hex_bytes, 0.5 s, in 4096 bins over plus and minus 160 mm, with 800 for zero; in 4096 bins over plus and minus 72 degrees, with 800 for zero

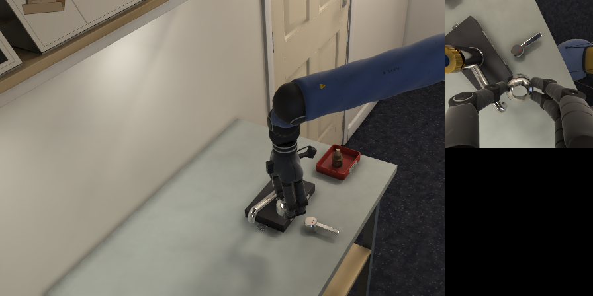R 76 902 938, 0 100 -1, 33 -1 -94, 45, tips 0 -35 176, 15 33 178, -15 34 178. Camera 1896, -6 60 80, 99 10 0

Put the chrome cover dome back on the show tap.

92C49C5C57F57FE5C6CCD800800800800800800800800800
